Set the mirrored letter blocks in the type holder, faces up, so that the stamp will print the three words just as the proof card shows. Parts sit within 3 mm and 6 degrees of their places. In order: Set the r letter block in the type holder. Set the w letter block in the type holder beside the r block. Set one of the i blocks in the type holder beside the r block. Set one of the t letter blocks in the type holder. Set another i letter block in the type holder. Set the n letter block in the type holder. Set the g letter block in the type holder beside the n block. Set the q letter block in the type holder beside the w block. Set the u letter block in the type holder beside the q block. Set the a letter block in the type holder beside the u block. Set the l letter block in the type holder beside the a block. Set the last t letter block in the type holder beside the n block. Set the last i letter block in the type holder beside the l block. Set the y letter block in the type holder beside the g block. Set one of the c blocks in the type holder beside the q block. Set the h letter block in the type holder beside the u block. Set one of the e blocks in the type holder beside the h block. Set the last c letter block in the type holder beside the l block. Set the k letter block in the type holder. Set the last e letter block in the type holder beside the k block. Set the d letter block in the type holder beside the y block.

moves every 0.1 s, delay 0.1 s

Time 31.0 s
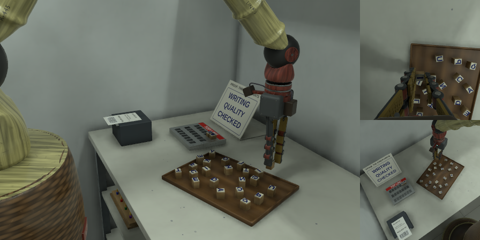C522 R557609468501600500438500421019e483473438

R477484543500508501500
R477489546500509501500
R476493546500509501500
R475496546501509500500
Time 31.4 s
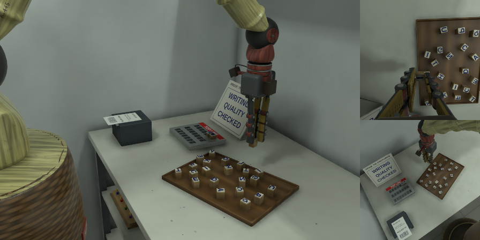C522 R547603487500600499429499429019e476468446

R475498546501509500500
R475498546501509500500
R476498546500509501500
R476498546500509501500
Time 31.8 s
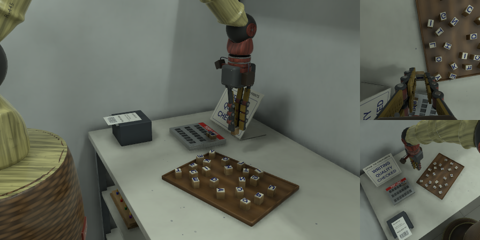C522 R537603507500600499420499439019e471469456

R477500544500509501500
R478501541500508501500
R479502538500507501500
R481504536500507501500
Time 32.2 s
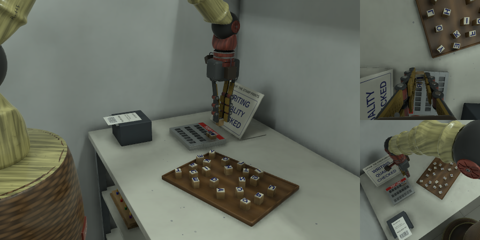C522 R528604525498600498414497450019e467473467

R483508531500507502500
R486511527501505501500
R490514518501504501500
R494516510
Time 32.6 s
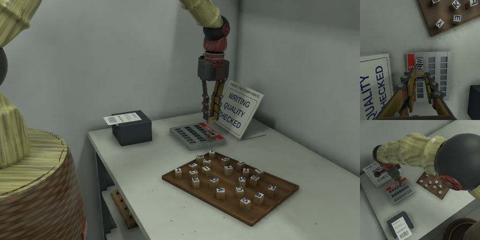C522 R521608539496600498410496458019e465479475

R497514503500501501500
R498510500
R499504499
hold
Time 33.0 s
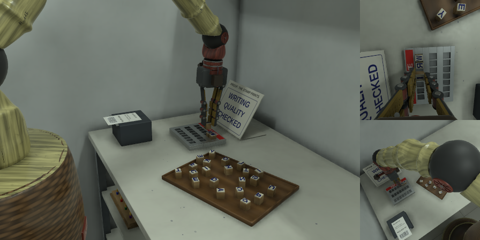C522 R521614541495600497409494459019e466484478

hold
hold
hold
R500500499
R500502499501499500500
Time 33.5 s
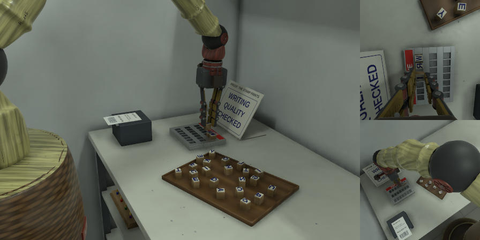C522 R520614541495600498409494459019e466484478

R499504499
R499504499
R499503499500500499500
R499503499
